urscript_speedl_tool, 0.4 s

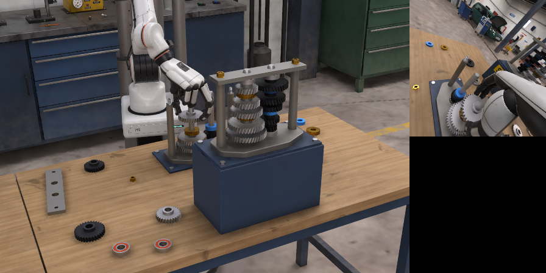R -63 708 1704, 0 100 0, 91 0 -42, 75, tips 22 18 177, 34 113 178, 9 114 178, -15 61 80, -31 59 72. Base. Camera 1676, -1 43 91, 100 2 0

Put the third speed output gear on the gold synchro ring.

speedl(in_tool([0.000, 0.002, 0.024, 0.00, 0.00, 0.00]), a=5)
rq_move(144)
set_thumb([-0.004, 0.000, 0.000])
set_index([0.000, 0.000, 0.000])
set_middle([0.000, 0.000, 0.000])
set_ring([0.000, 0.000, 0.000])
set_little([0.000, 0.000, 0.000])
set_base([0.000, 0.000, 0.000])
